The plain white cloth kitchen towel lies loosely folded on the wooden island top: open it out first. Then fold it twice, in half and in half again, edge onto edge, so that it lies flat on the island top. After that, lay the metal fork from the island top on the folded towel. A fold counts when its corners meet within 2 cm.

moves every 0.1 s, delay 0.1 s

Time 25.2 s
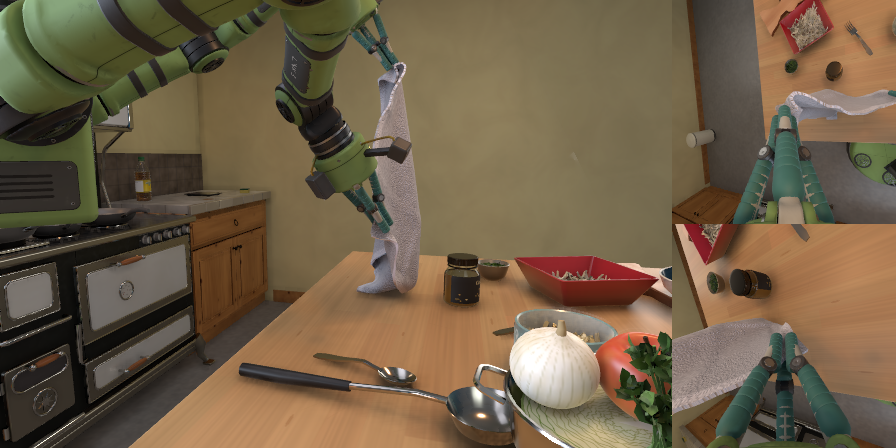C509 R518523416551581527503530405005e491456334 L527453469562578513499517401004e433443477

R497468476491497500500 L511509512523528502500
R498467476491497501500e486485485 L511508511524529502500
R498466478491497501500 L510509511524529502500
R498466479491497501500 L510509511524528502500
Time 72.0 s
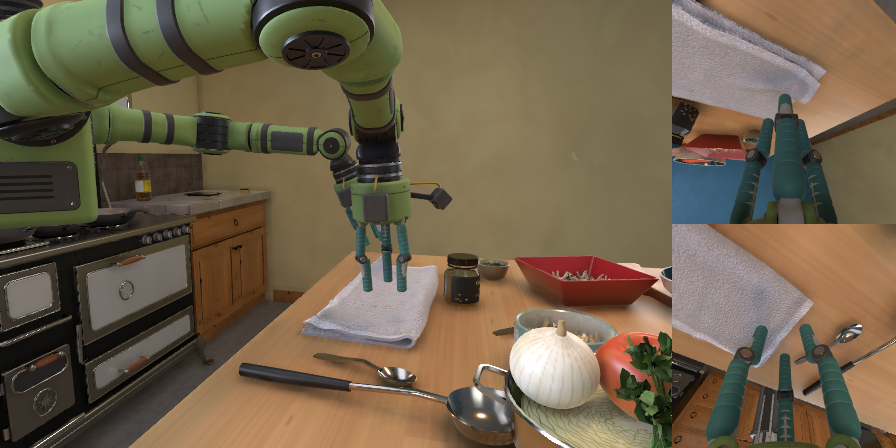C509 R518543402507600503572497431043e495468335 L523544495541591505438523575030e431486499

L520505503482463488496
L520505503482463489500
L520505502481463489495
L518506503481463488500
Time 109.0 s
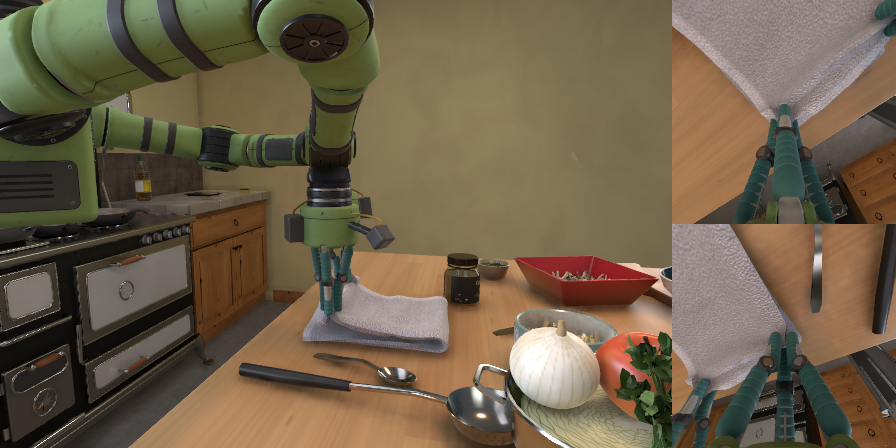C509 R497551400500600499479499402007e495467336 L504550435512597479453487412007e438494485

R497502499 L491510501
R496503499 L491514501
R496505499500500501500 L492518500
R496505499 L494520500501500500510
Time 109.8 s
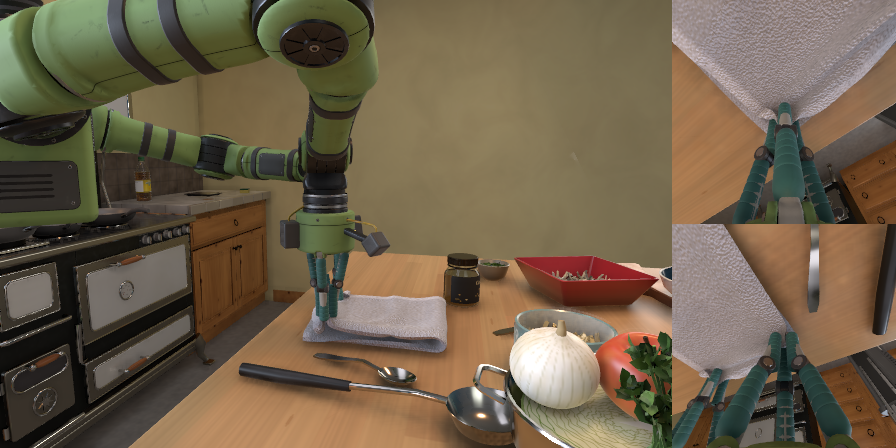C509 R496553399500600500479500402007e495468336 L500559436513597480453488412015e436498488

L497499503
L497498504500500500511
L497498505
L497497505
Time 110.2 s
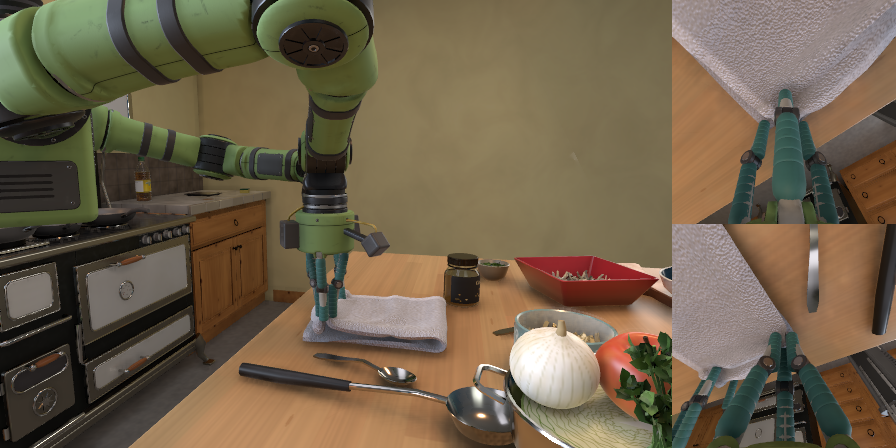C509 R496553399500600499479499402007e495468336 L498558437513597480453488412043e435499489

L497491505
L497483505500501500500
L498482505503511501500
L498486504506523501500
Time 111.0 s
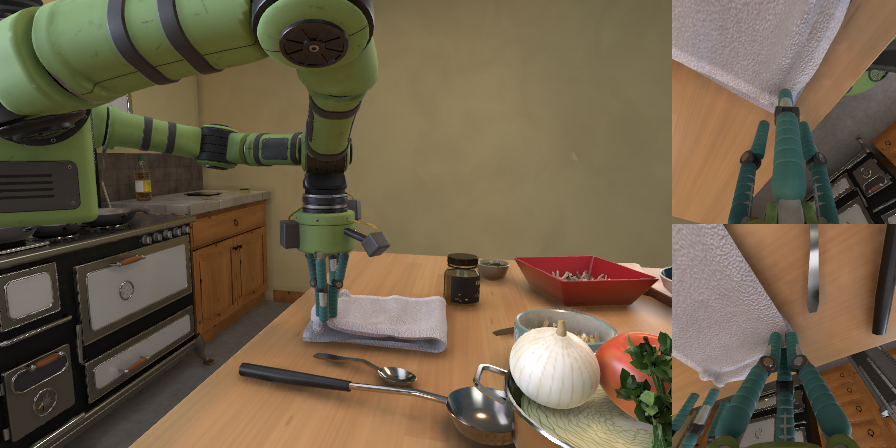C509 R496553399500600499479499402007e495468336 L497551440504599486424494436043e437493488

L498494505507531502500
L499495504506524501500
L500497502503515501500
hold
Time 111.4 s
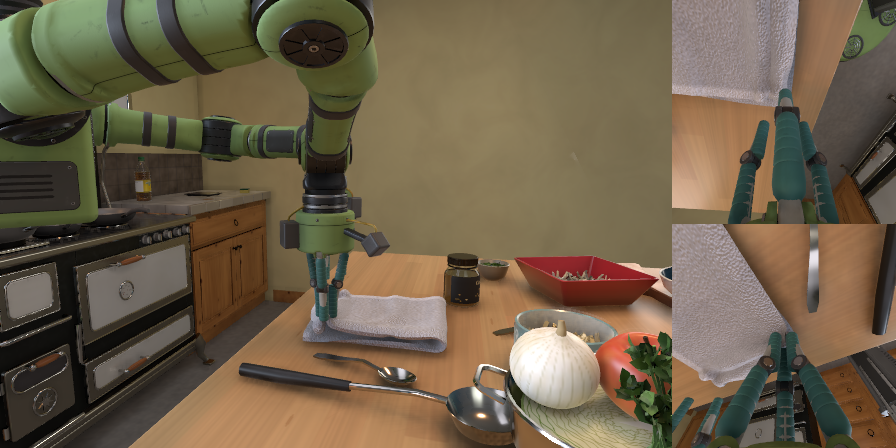C509 R496553399500600499479499402007e495468336 L497549442499600494406497466043e439489485

hold
hold
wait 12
L498504501504499502503
L495509501507499504507
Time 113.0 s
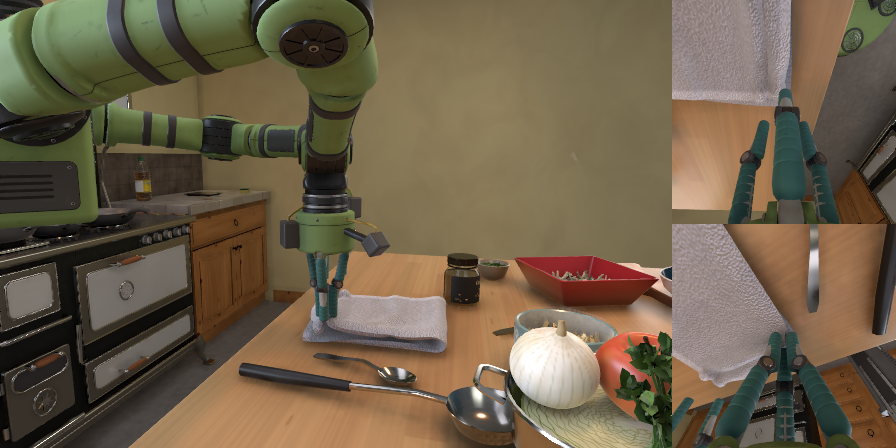C509 R496553399500600499479499402007e495468335 L497549442498600495405496469043e440488484

L493516501511498507500
L492520501513498509500
L495522500510498507500
L499520499
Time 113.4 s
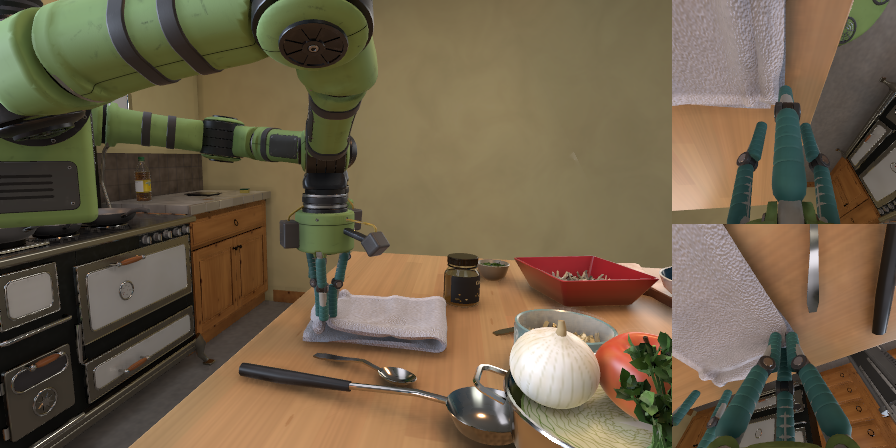C509 R496553399500600499479499402007e495468336 L494553442491599506406493467050e442489478

L501516500
L502512500
L501507500
hold
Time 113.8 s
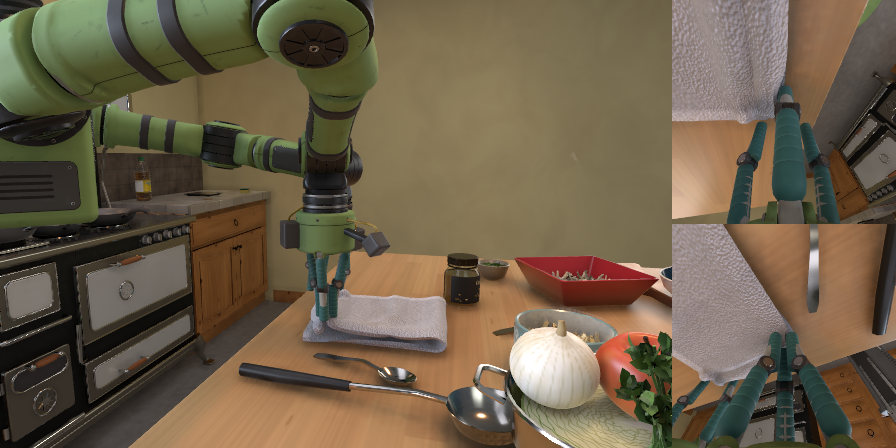C509 R496553399500600499479499402007e495468335 L494560442487599510406492466050e443492474

hold
hold
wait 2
L500502500
L501504499
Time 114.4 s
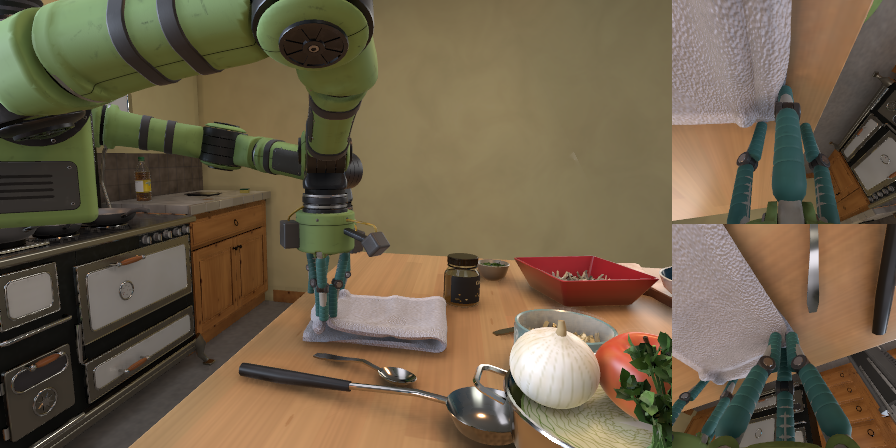C509 R496553399500600499479499402007e495468335 L494560442488599510406492466050e443493473

L501505499
L501504499
hold
hold
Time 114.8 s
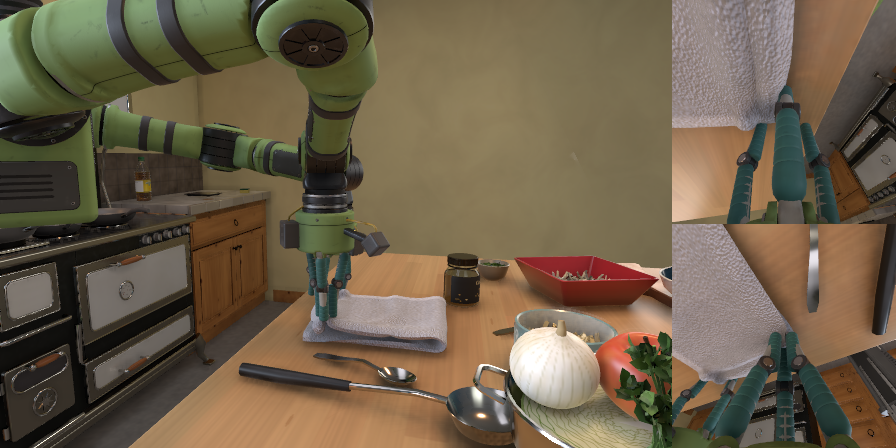C509 R496553399500600499479499402007e495468336 L495561442488599510406492466050e443493473

hold
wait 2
R501500501 L501502500501500500500
R502500503 L503503501501500500493
R502500504 L504502501
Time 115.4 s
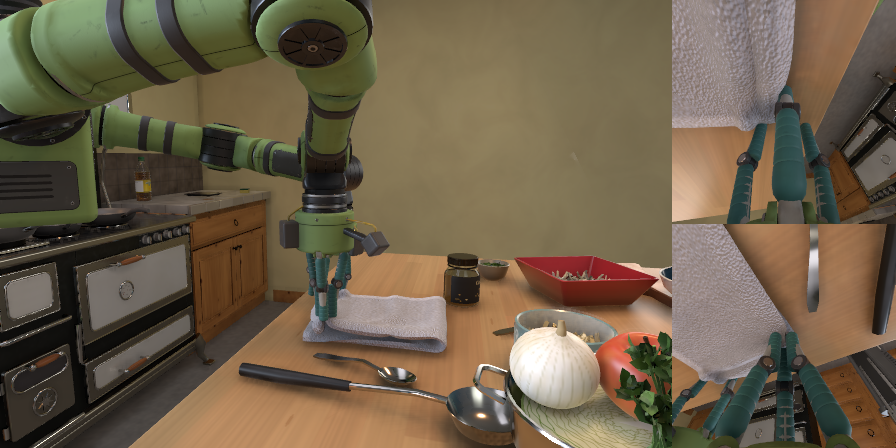C509 R496553399500600499479499402007e495468336 L495561442488599511406492466049e443493473

R503501505 L504503502500500500493
R503501505 L504503502
R503500506 L504503502500500500495
R502500505 L504503502
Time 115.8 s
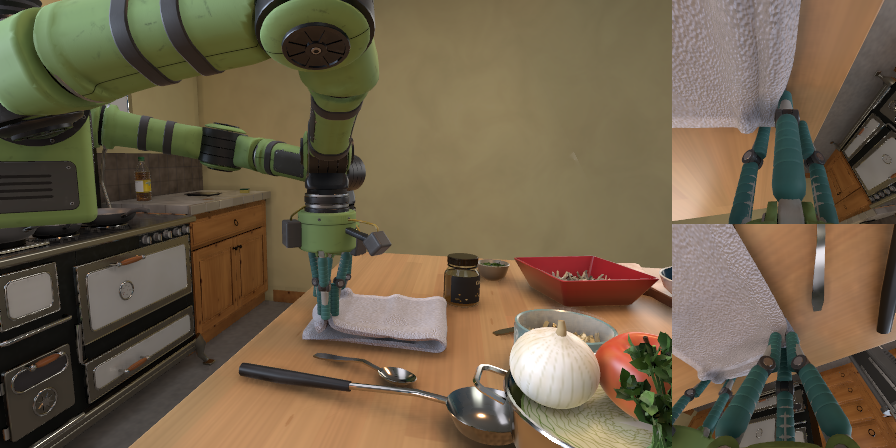C509 R496553401500600499479499402007e495468337 L496561442488599510406492466036e444493472

R502500505 L503503502
hold
hold
hold
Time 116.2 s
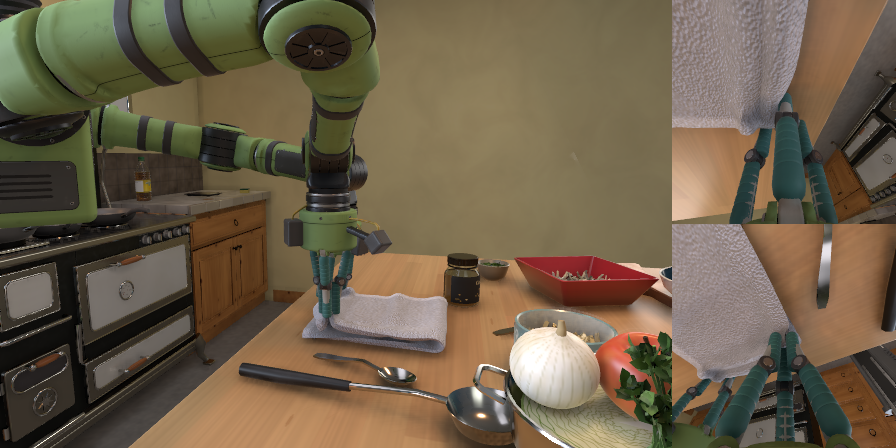C509 R497553402500600499479499402007e496468339 L497561443488599510406492466033e444493471

L501503501501499500495
hold
hold
hold
hold
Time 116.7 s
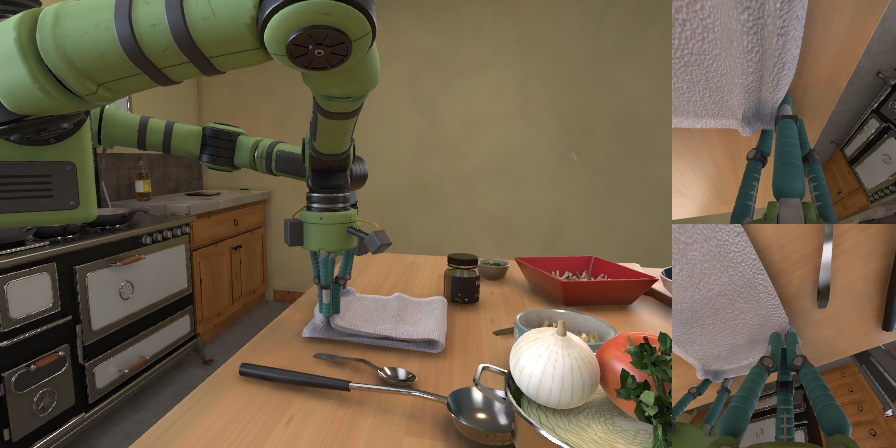C509 R497553402500600500479499402007e496468339 L497561443488599511406493466028e444493470

hold
R501501502 L501503502500502500500
R501502503 L502503503500505500495
R500503504 L503503504500507500500
R500503504 L503503504500507501500
hold
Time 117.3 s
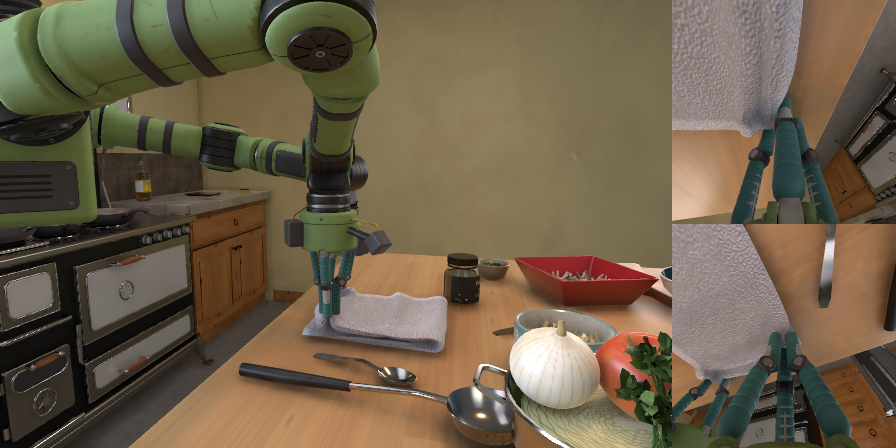C509 R497554403500600499479499402007e496468340 L498562443489599511405493470024e444493470

hold
R501500501
L500503501501500500496
hold
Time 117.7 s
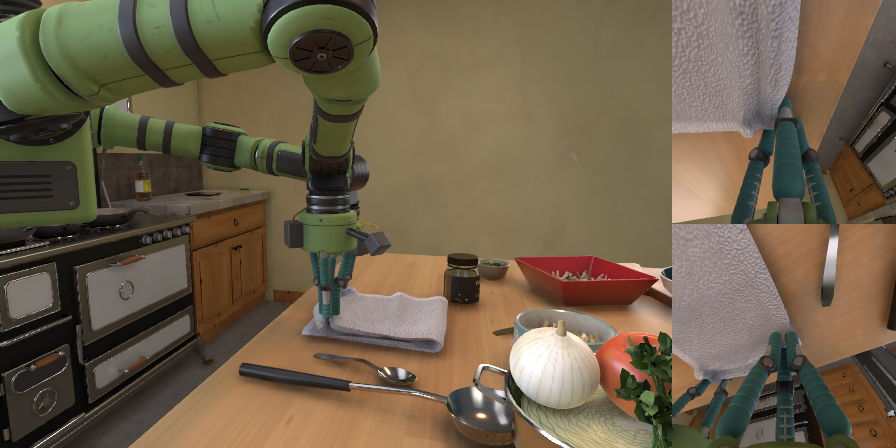C509 R497554404500600499479499402007e496468340 L498562443489599511404492474024e444493470

hold
hold
hold
L500500501
L500497501
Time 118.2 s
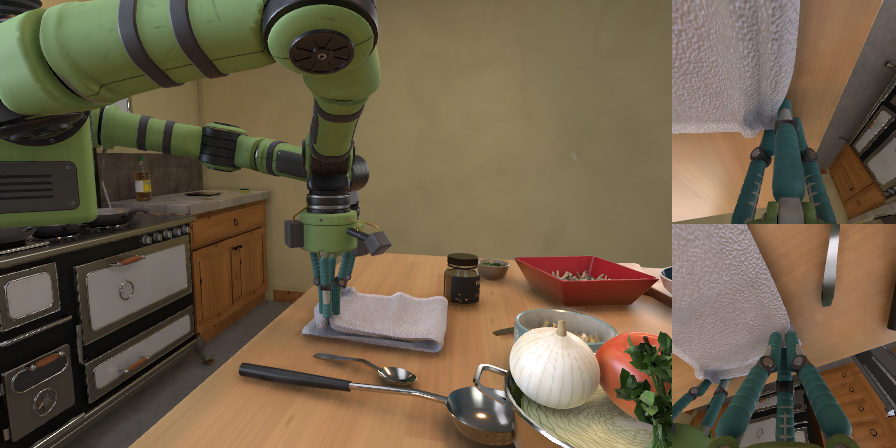C509 R497554404500600500479499402007e496468340 L498562443489599512404493474020e444493470

L498492503
L497486504500500500511
L496480504
L495477504500500500524
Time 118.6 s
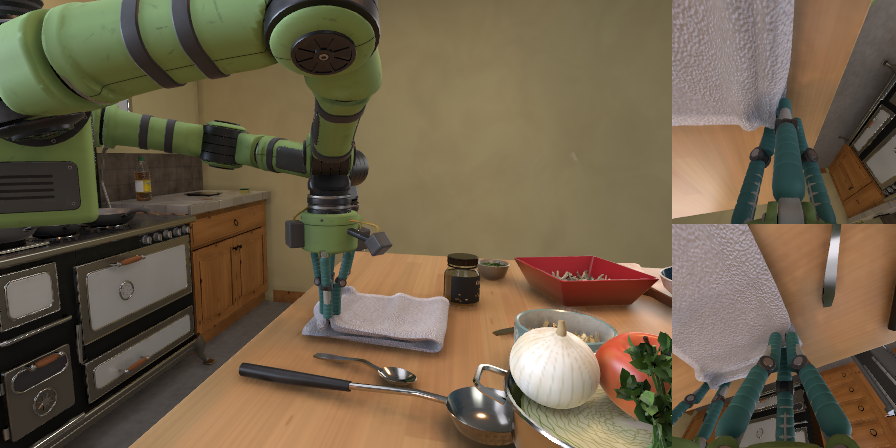C509 R497554404500600499479499402007e496468340 L498558444489599512404493474028e444492471

L496479503
L498484502
L499491500
hold
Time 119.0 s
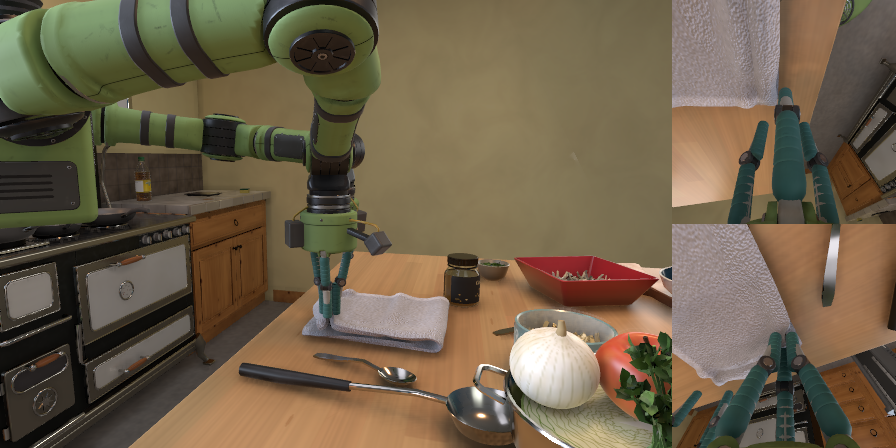C509 R497554404500600499479499402007e496468340 L496552445489599512404493474045e443489475

L500499500
hold
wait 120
L498504499500497500504
L496509498500493500510
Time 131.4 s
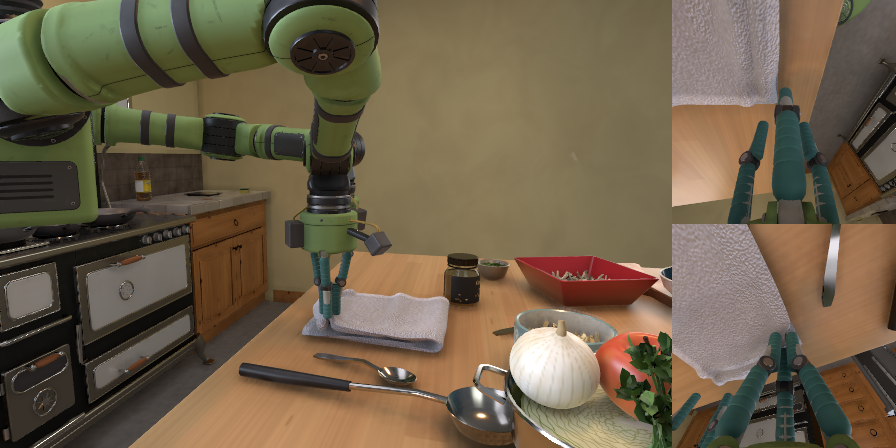C509 R497554404500600499479499402007e496468340 L496551445489599512404492474045e443488475

L493517497500488500500
L492521496500485500500
L495520496500487500500e499508499
L499516497500491500500
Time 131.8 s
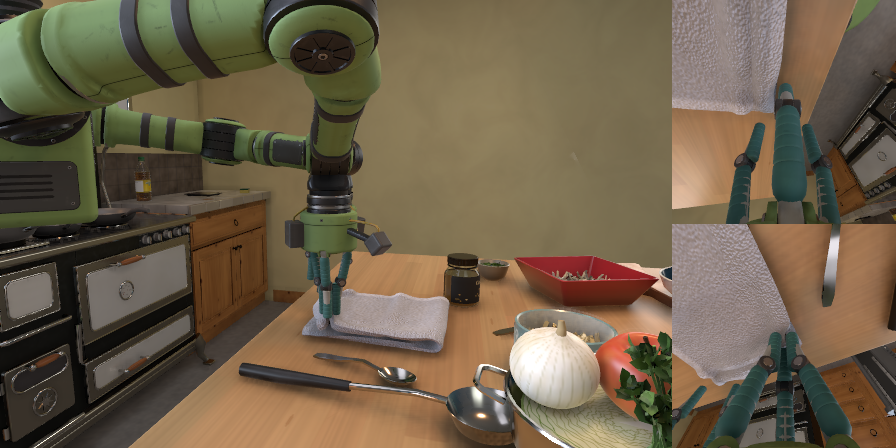C509 R497554404500600499479499402007e496468340 L494556444488599511408492462055e443491475

L502510498
L504506498500498500503
L503503499500499500503
hold
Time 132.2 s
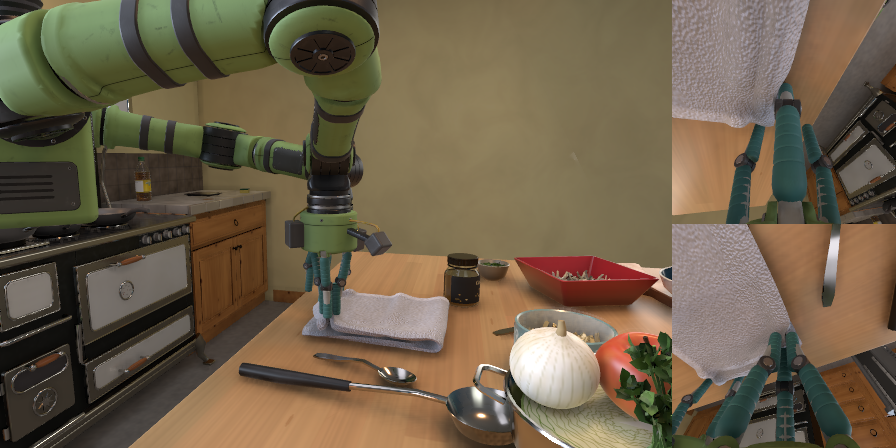C509 R497554404500600499479499402007e496468340 L494560443487599510411492455058e443493474

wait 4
L500500500
L500501500
L500503500
L500505499
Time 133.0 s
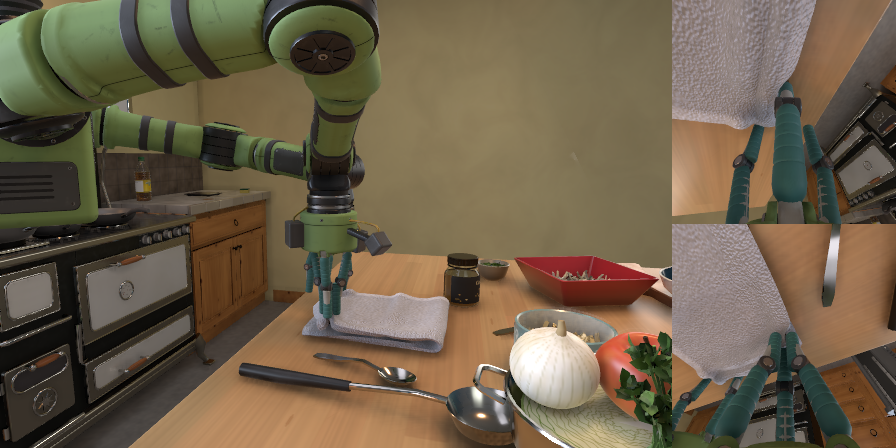C509 R497554404500600499479499402007e496468340 L495561443487599510411492455058e443493473

L501505499500500500497
hold
hold
hold
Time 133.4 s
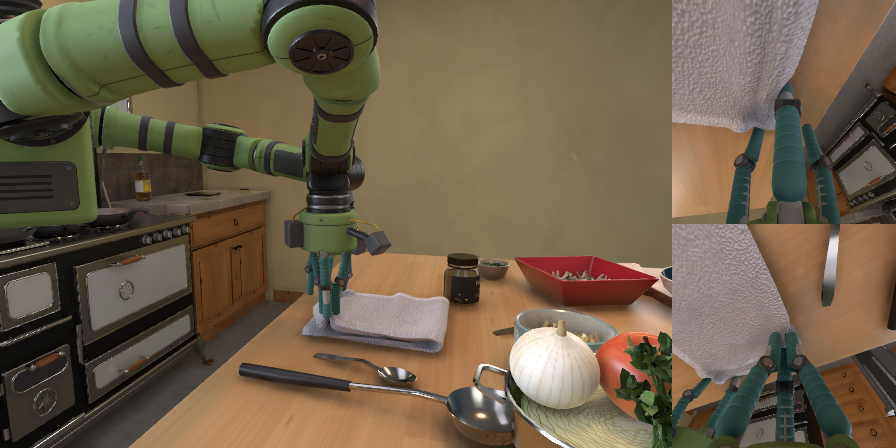C509 R497554404500600500479499402007e496468340 L495561443487599509411493455055e443494473

L500502500
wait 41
R502498501
R503496502 L501502500499501500500
R504494502 L502502501
R504494502 L503502502499502501494
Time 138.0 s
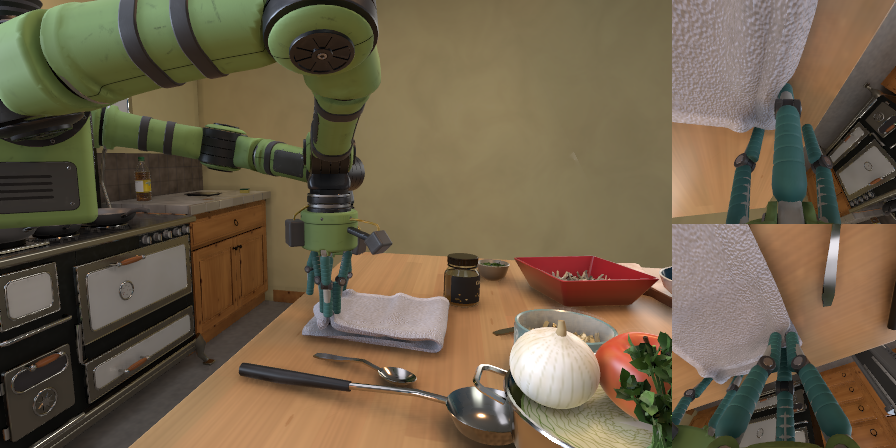C509 R497553404500600500479499402007e496468340 L495561443487599509411492455055e443494473

R504494502 L504502503500503501500
R504495503 L504502503500504500490
R504495503 L504502504500505500500
R504494503 L503502504500506500490
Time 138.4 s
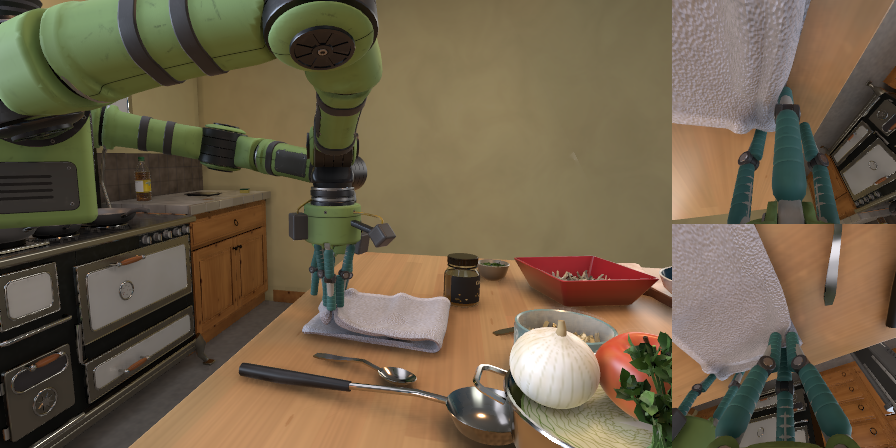C509 R498551405500600499479499402007e496467341 L496561444487599509410492458045e443494472

R504494503 L504502504501506500490
R503494502 L504502504501507500494
R502496501500500500500 L504503504500508500500
L503503504500508500500
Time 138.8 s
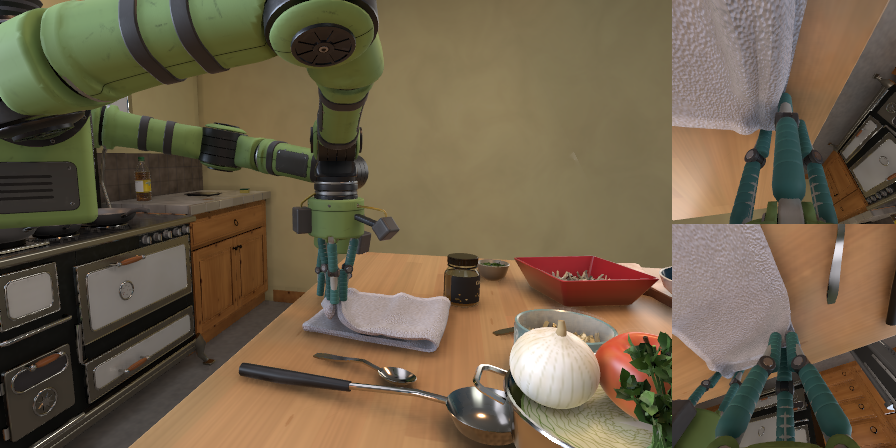C509 R500549406500600500479499402007e496467341 L497561445488599510407492465030e444493472

R501500501
hold
hold
L501503501500501501494
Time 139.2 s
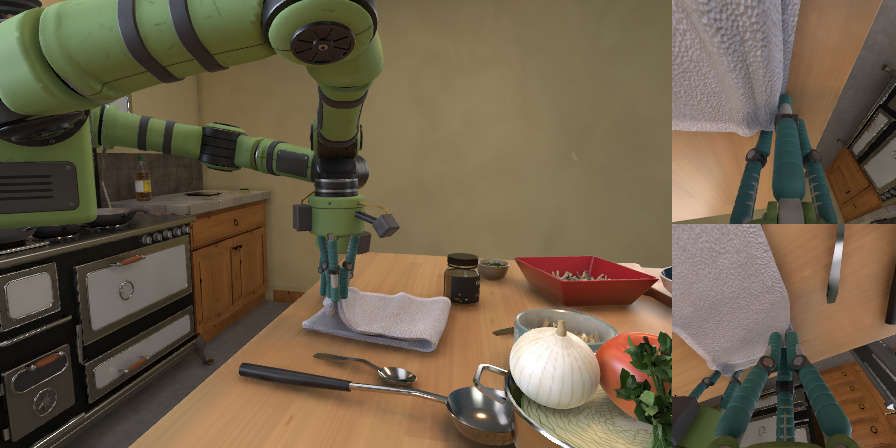C509 R500549406500600500479500402007e496466341 L498561445489599510405492471030e444493471

hold
hold
hold
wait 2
R498505502500502500500
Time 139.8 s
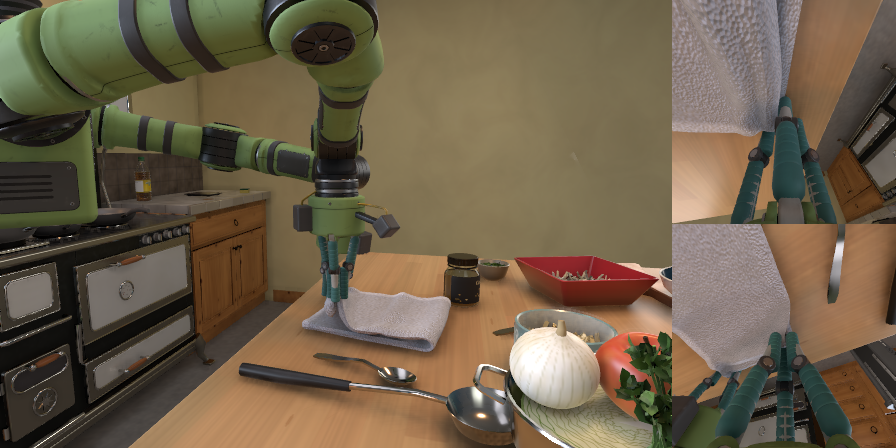C509 R500549406500600500479500402007e496466341 L498561445488599510404492472024e444493471

R495509504500505500500
R492513506500507500500
R492513507500507500500 L499502501
R494511506500506500500 L499500501
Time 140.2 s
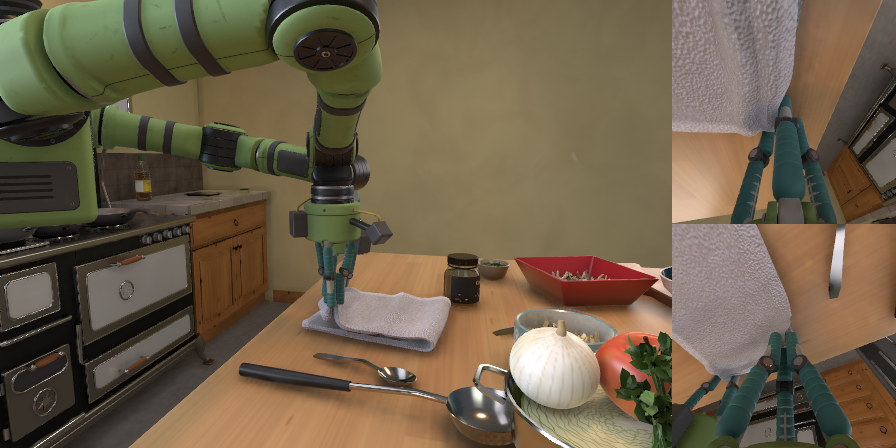C509 R498552407500600499474500404007e496467343 L498561445488599510404492472024e444493471

R496508505500504501500 L499497501
R497505502500503501500 L497491501
L495486502501500500511
L494480503
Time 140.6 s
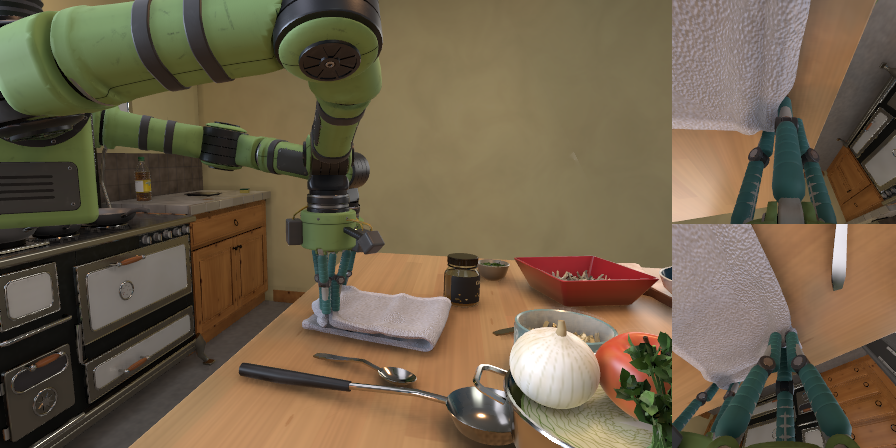C509 R497555409500600499469499405007e497469345 L498560446488599511404491472024e444493472

L493477505500500500526
L495479505
L497484504
L498491502
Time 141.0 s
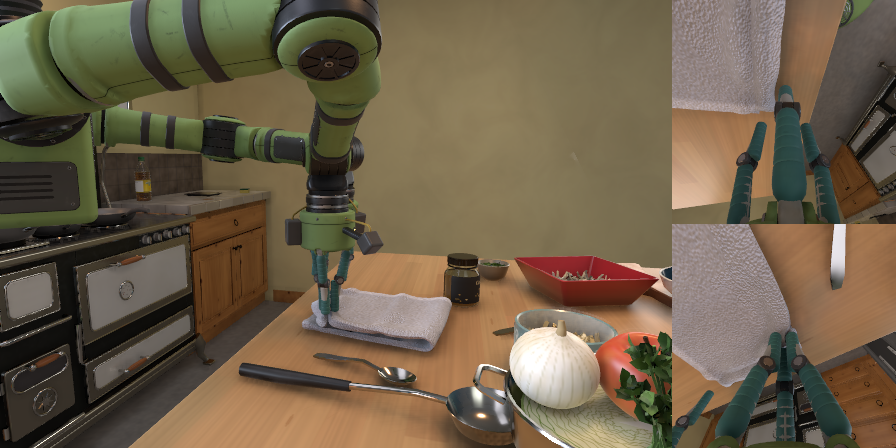C509 R496554409500600500469499405007e497469345 L496552447489599511404492472051e443489476

hold
hold
hold
R500500501
L500500500500499500500
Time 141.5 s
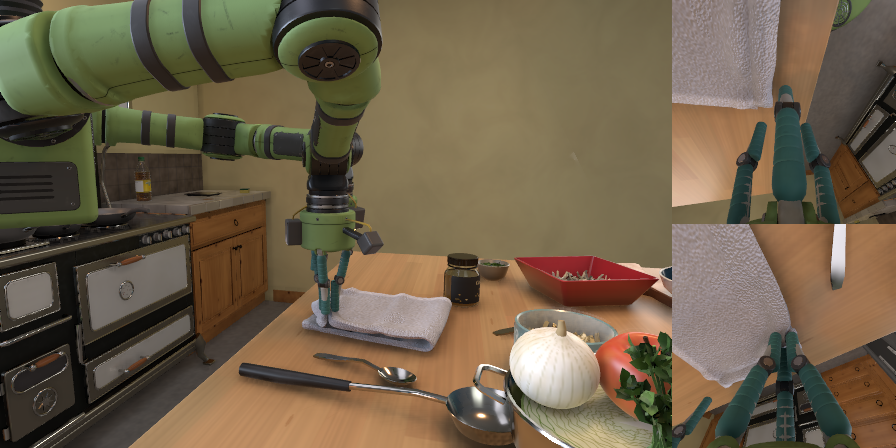C509 R496555409500600500469499405007e497469345 L495551447488599511404492472051e443488477

R500500500502501504500 L500500500499498499500
R499499499504501508500e499503491 L501500500497496499503
R499499497507502515500 L501499500494494498500
R498498497509502519500 L501499500492493498503
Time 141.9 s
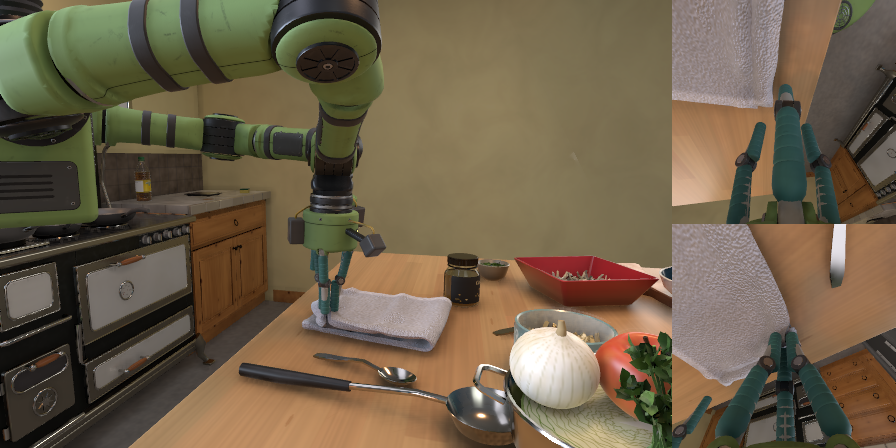C509 R496554409494600502468500405007e497469344 L496551448489599508405492469054e442488478

R498499496510502522500 L501499500491492497500
R498498497510502522510 L502499501491491497500
R498499498508501517505 L502499500491491497500
R498499499505501511514 L501499500491491497503
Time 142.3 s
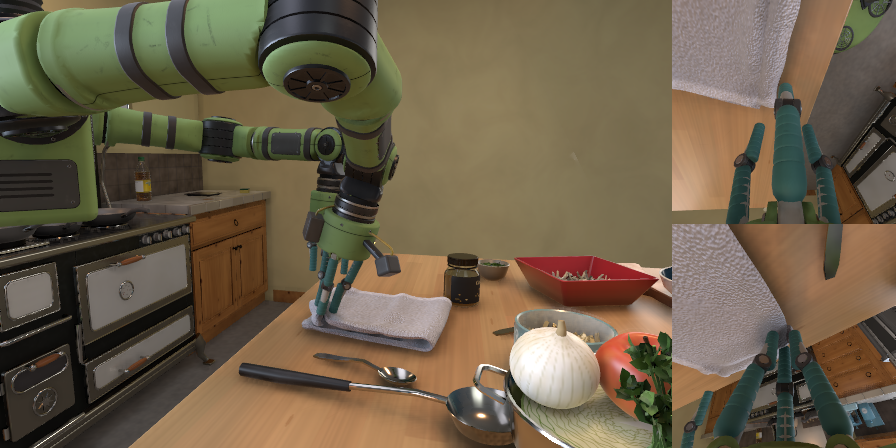C509 R495554407469594514465503406018e496474337 L496550448492600497408492461056e440489483

R498500500 L501499499491491497500
R498500499500500502526 L501499499491491497500e491503515
R498499499500500500500 L502500499491490497500
R500496498500500500506 L502500499490489496506
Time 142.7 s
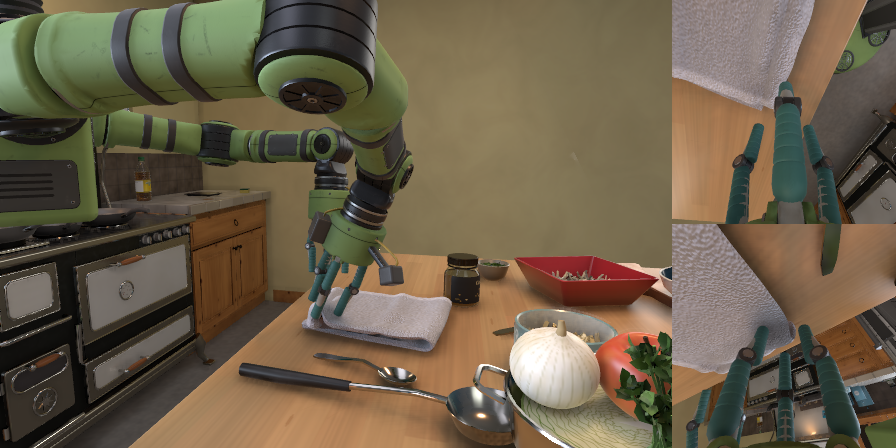C509 R495554407463591517465503406044e495477335 L496550447497599485413490452059e437491488

R503486494 L503501498487487496500
R505476490500501499500 L503502498485485495500
R508473485498506495500 L504503497485485495500
R509477480495512491500e490480479 L504503496487487495500
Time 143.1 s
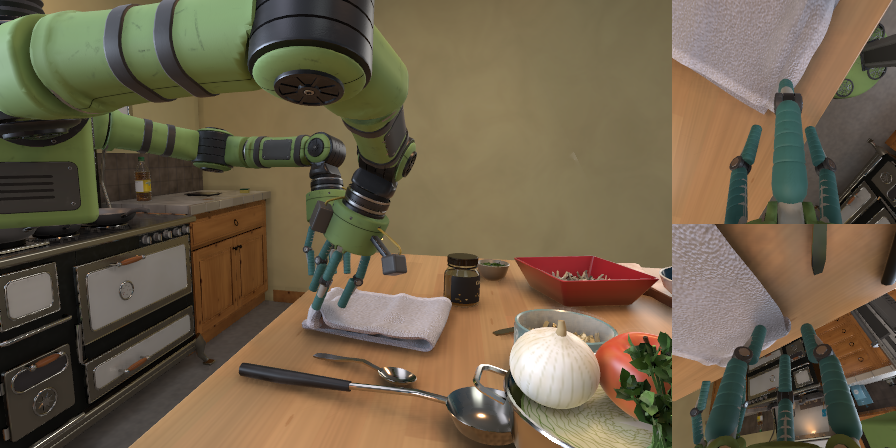C509 R496548405464592517464503407046e495476333 L498550447505595470421486440065e433494494

R511483476493518488500e487481474 L505504494490490496500
R512486474492522486500e486485474 L505505494492492497500
R512488473491523484500 L506505495492492498500
R512489473491523484500 L506505495493492498500
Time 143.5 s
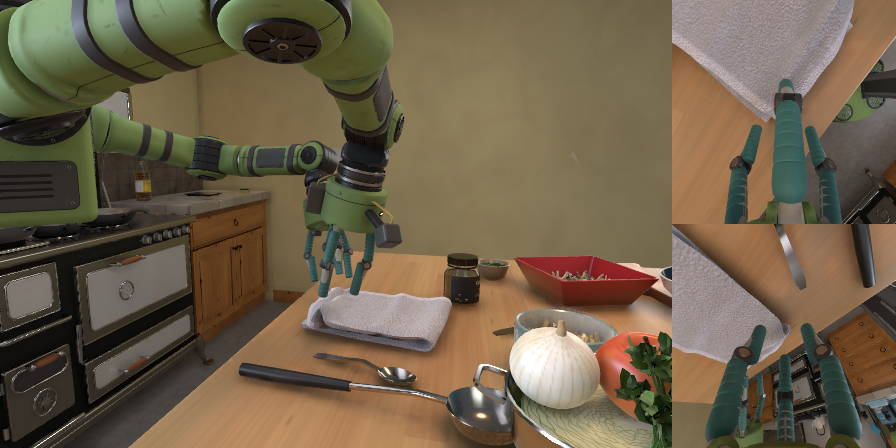C509 R500542396482597516445503417046e490469324 L499552445514591460428481433065e428499498

R510491477492520486500 L505504496494494498500
R508493482494515490500 L503504496495495498500
R505495490497509494500
L501501499
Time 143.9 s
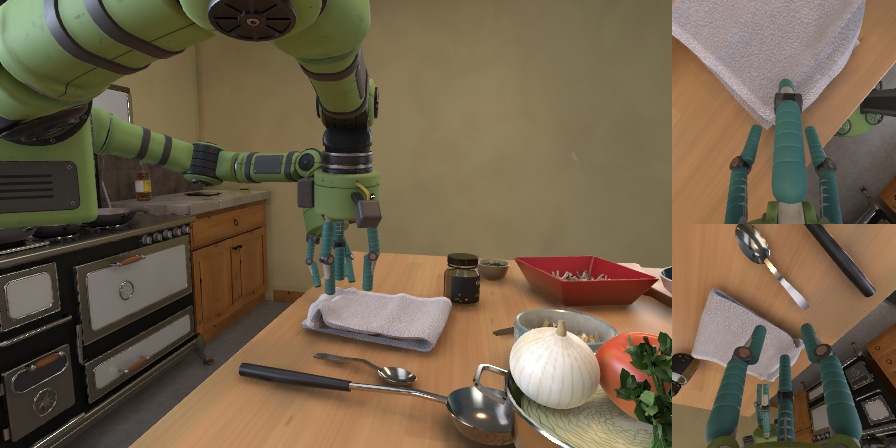C509 R503539389500600509428507431046e486467317 L501553443519587454433478429065e427502499

hold
hold
hold
L500505499
L501509497
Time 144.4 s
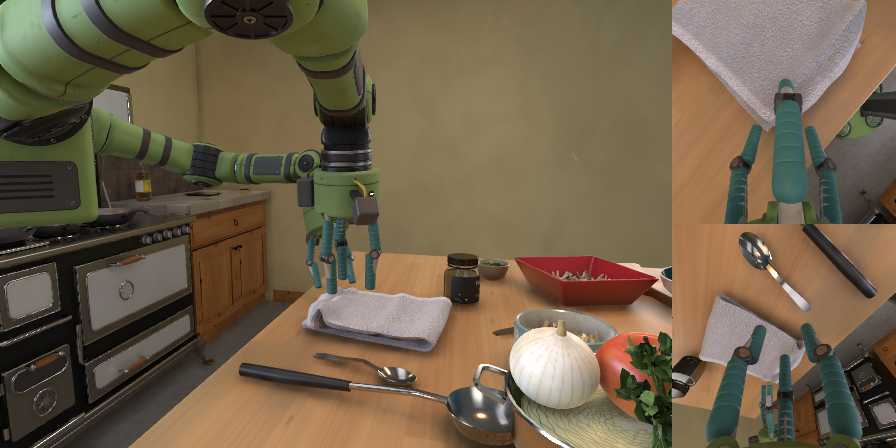C509 R503538388502600509427507432045e486467317 L501553443520587454434477429065e426503499

L501514496
L502516496
L501514498
L501510499
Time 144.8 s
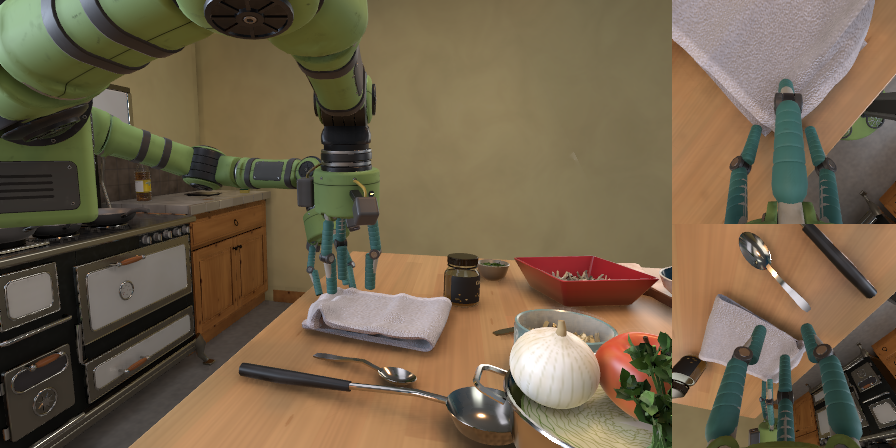C509 R503538388502600509427507432046e486467317 L501557442520587454434477429065e426505497

hold
hold
hold
L500499499
L500498499
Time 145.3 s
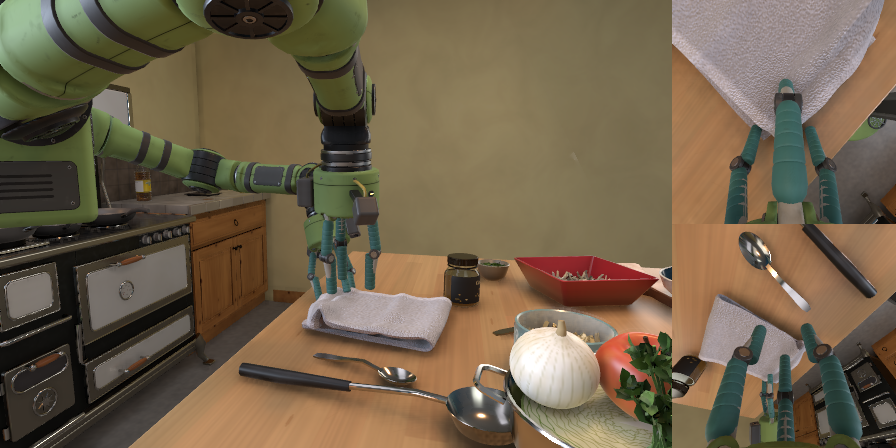C509 R503538388502600509427507432046e486467317 L502560442520587454434478429065e427506496

L501498498
L501499497500500500486
L502500495
L502501496500500500471
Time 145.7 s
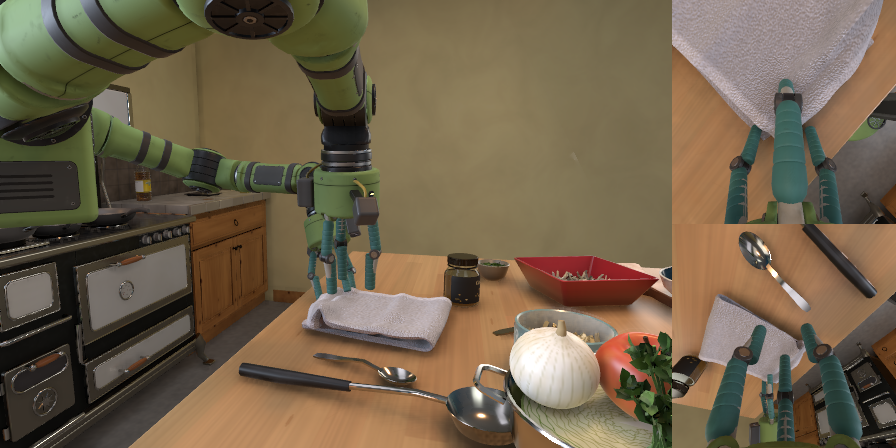C509 R503538388502600509427507432045e486467317 L502559441520587454434478429065e427506496

L502502496
L501503497500500500490
L501502497500500500490
L501500497500500500490
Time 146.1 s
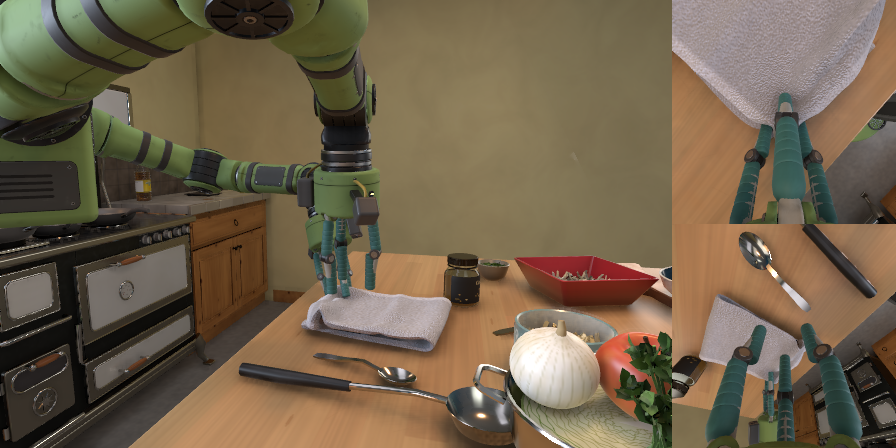C509 R503538388502600509427507432045e486467317 L502560440520587454434477429027e428506495

L501499497500500500490
L501498498500500500490
L500498499500500500491
L500496500500500500492
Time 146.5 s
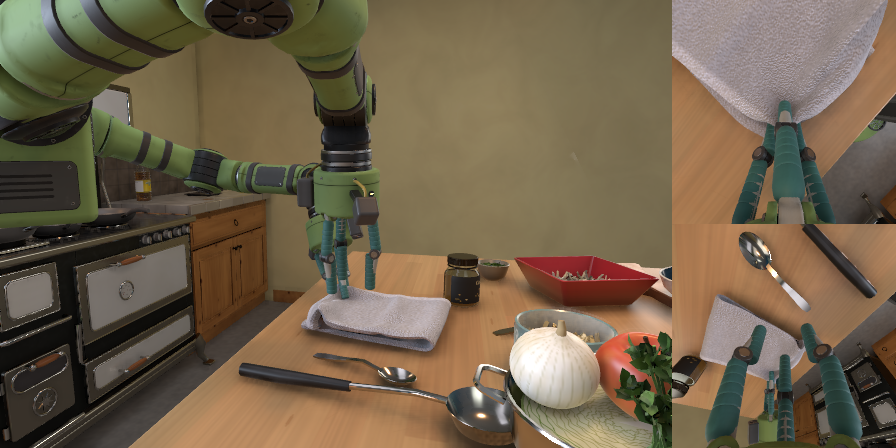C509 R503538388502600509427507432046e486467317 L503560439520587454434477429015e428506495

L500493499500500500493
L501490499500500500494
L501486497500500500494
L501484497
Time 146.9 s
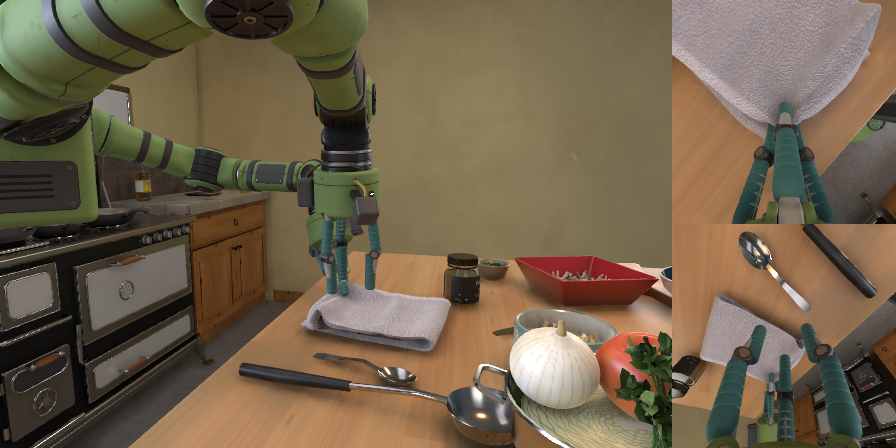C509 R503538388502600509427507432045e486467317 L503558439520587454434478429012e428505495

L501487497
hold
hold
hold
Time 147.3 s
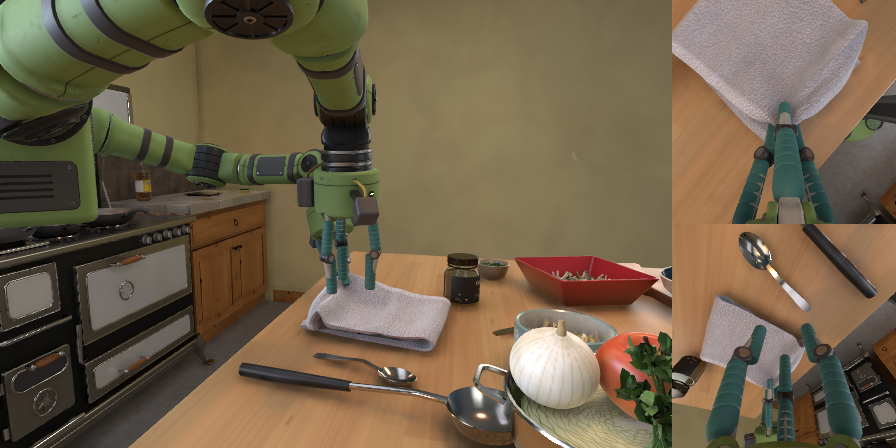C509 R503538388502600509427507432046e486467317 L503553438520587454433478429012e429503495

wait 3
L501495498e502494500
L503489495
L507481491
L510476488
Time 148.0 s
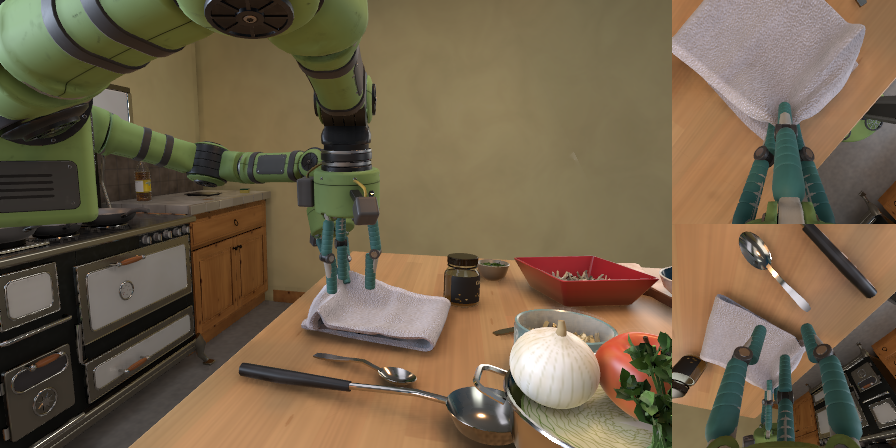C509 R503538388502600509427507432045e486467317 L504552437520587454434478429012e430502495

L512473485
L513473483
L514475481
L515477479
